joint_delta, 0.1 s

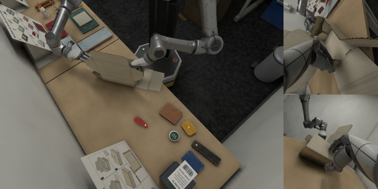R joints 38 47 -34 73 139 -71 -89, 620 -185 879, -1 69 -72, -1 72 69, 53, tips 13 16 134, 25 86 135, 6 86 135, -11 87 131. L joints 24 35 -43 122 34 -65 -24, 570 100 845, 42 9 -90, -21 98 0, 0, tips 18 -43 121, 20 -56 123, 7 -49 68, -11 -47 60. Torso joints 740. Base. Camera 968 371 1654, -34 -22 -91, -44 90 -5

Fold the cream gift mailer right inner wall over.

R500494497510494513506499t500500500i500500500r500501500 L500500499495502500499501t500481491i504519486m500501500r500500500 B500500500
